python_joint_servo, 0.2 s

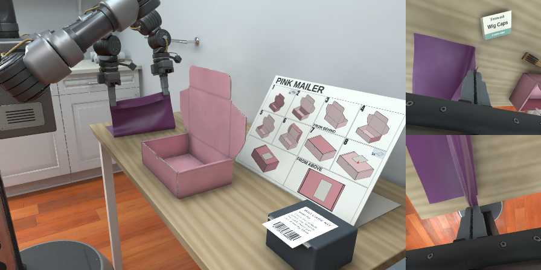R joints 122 2 -96 124 -67 23 36, 347 -12 137, 0 0 -100, -1 -100 0, 2. L joints 115 4 -107 78 -65 32 -8, 563 -10 155, -2 -24 -97, 2 -97 24, 2. Torso joints 605. Base. Camera 69 -1195 425, 46 82 -34, 87 -49 0
right.servo_j([2.129, 0.031, -1.679, 2.169, -1.166, 0.402, 0.630])
right.gripper.move(0.002)
left.servo_j([2.011, 0.066, -1.870, 1.369, -1.133, 0.555, -0.142])
left.gripper.move(0.002)
torso.move(0.605)
base.move(0.000, 0.000, 0.000)

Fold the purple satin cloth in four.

right.servo_j([2.132, 0.064, -1.678, 2.197, -1.170, 0.408, 0.625])
right.gripper.move(0.000)
left.servo_j([2.012, 0.011, -1.865, 1.315, -1.137, 0.569, -0.134])
left.gripper.move(0.000)
base.move(0.000, 0.000, 0.001)
